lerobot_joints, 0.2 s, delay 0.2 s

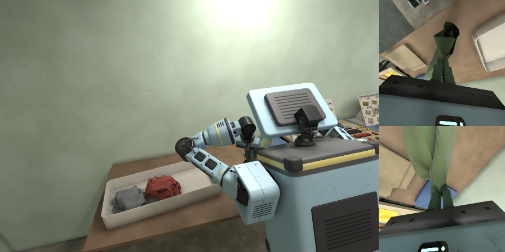R joints 110 32 -63 91 78 -102 94, 574 -166 339, 29 10 -95, 60 75 26, 7. L joints 119 38 -65 136 104 -97 59, 321 103 338, 18 -19 -96, 67 74 -2, 4. Torso joints 454. Base. Camera -449 529 906, 91 -14 -40, -19 -98 -9
{"right_j1.pos": 110.1, "right_j2.pos": 32.1, "right_j3.pos": -63.3, "right_j4.pos": 90.6, "right_j5.pos": 78.5, "right_j6.pos": -101.9, "right_j7.pos": 94.4, "right_grip.pos": 6, "left_j1.pos": 118.8, "left_j2.pos": 37.6, "left_j3.pos": -64.9, "left_j4.pos": 135.5, "left_j5.pos": 104.0, "left_j6.pos": -96.9, "left_j7.pos": 58.8, "left_grip.pos": 4, "t1.pos": 453.6, "forward.pos": 0.0, "left.pos": 0.0, "turn_left.pos": 0.0}

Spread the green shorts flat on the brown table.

{"right_j1.pos": 108.9, "right_j2.pos": 35.2, "right_j3.pos": -61.1, "right_j4.pos": 100.5, "right_j5.pos": 76.6, "right_j6.pos": -101.9, "right_j7.pos": 111.9, "right_grip.pos": 5, "left_j1.pos": 117.0, "left_j2.pos": 47.1, "left_j3.pos": -62.5, "left_j4.pos": 134.1, "left_j5.pos": 100.4, "left_j6.pos": -98.4, "left_j7.pos": 34.3, "left_grip.pos": 2, "t1.pos": 454.6, "forward.pos": 0.1, "left.pos": 0.0, "turn_left.pos": 0.0}
